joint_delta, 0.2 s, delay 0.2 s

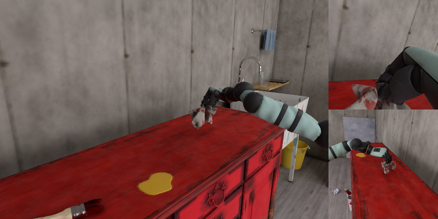R joints -17 31 86 48 -39 3, 714 44 1073, 63 3 -78, 64 -59 50, 0, tips 13 39 125, 21 51 126, 5 52 126, -10 43 119, -28 48 109. Torso joints 485. Base. Camera 96 940 1360, 67 -69 -27, -72 -69 -1

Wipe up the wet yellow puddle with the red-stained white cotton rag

R502500500498500500500t508546472i498474486m500485491r501499500l500500500 B511543500
